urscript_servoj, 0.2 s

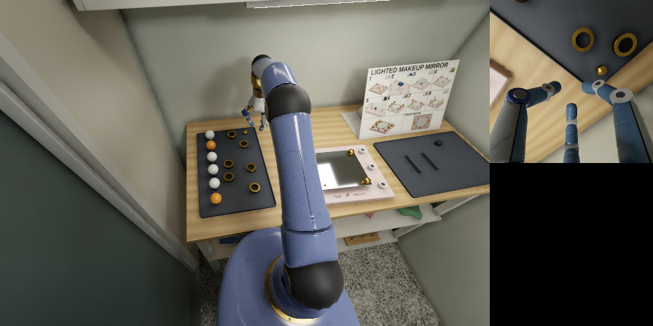R joints -1 52 -4 58 3 70 -14, 662 -15 97, -1 0 -100, 98 19 -1, 35, tips 0 -26 147, 22 13 147, -22 13 147. Torso joints 531. Base. Camera 14 140 707, 59 -9 -80, -15 -99 0
servoj([-0.0130, 0.9144, -0.0748, 1.0168, 0.0578, 1.2206, -0.2456])
rq_move(192)
set_thumb([0.000, -0.026, 0.147])
set_index([0.022, 0.013, 0.147])
set_middle([-0.022, 0.013, 0.147])
set_torso([0.531])
set_base([0.000, 0.000, 0.0000])

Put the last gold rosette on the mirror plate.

servoj([-0.0660, 1.0680, -0.0845, 0.7745, 0.0806, 1.3005, -0.0969])
rq_move(191)
set_index([0.023, 0.013, 0.147])
